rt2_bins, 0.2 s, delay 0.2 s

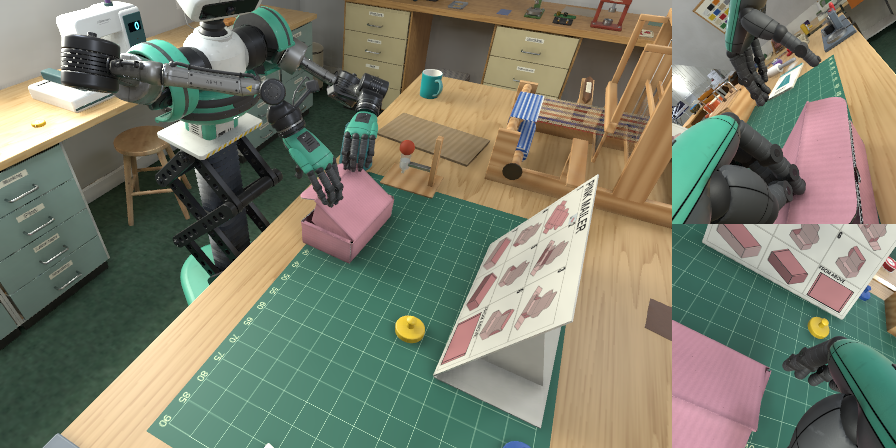R 536 -226 1064, -8 12 -99, 99 -9 -9, 96, tips 15 -9 124, 21 102 125, 4 103 126, -12 103 121, -28 101 104. L 524 -64 1025, 10 -37 -92, -29 88 -38, 0, tips 15 -51 121, 24 -46 124, 4 -50 125, -12 -51 121, -28 -53 109. Base. Camera 979 -888 1615, -39 66 -64, 85 53 3

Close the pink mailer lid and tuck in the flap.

0 128 145 117 122 137 135 0 128 128 128 128 128 128 128 128 128 128 128 128 128 128 128 128 128 128 128 128 128 255 128 128 128 128 128 128 128 128 128 128 128 128 128 128 128 128 128 128
